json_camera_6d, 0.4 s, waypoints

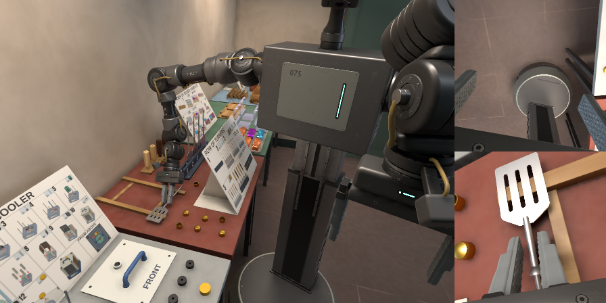R -251 203 1127, -9 97 -21, -93 -1 36, 17. L 206 132 365, -3 88 47, -83 -29 48, 110. Camera 747, 3 -88 -47
{"right": {"position": [-0.251, 0.203, 1.127], "rotation": [-0.351, -0.226, -0.909, -0.932, -0.014, 0.363], "gripper": 0.017}, "left": {"position": [0.206, 0.132, 0.365], "rotation": [-0.560, 0.375, -0.739, -0.828, -0.287, 0.481], "gripper": 0.110}}

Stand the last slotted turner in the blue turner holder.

{"right": {"position": [-0.250, 0.210, 1.128], "rotation": [-0.352, -0.226, -0.909, -0.931, -0.015, 0.364], "gripper": 0.017}, "left": {"position": [0.206, 0.132, 0.365], "rotation": [-0.559, 0.375, -0.739, -0.828, -0.287, 0.481], "gripper": 0.110}}
